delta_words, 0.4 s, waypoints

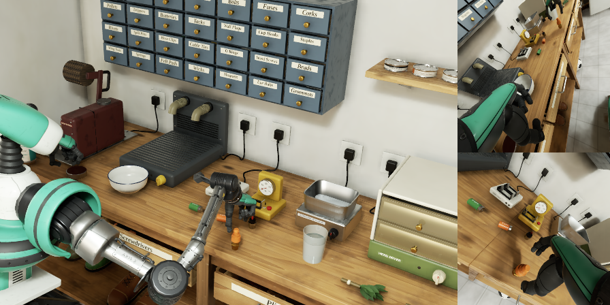R 56 919 1417, 0 100 0, 54 0 84, 64, tips 15 7 124, 24 87 125, 6 86 126, -10 40 66, -21 39 59. L -533 866 1658, 0 100 0, -98 0 -21, 20, tips 17 -22 107, 17 -71 108, 6 -43 74, -10 -40 66, -21 -39 59. Camera 1018, 2 43 90, 100 -3 0

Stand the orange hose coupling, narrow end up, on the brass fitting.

R left 3 up 42 near 17 tipaway 0 open 13t500494500i500506500m500506500r500500500l500500499 L right 0 close 1t500500500i500501500m500500500r500499499l500500500
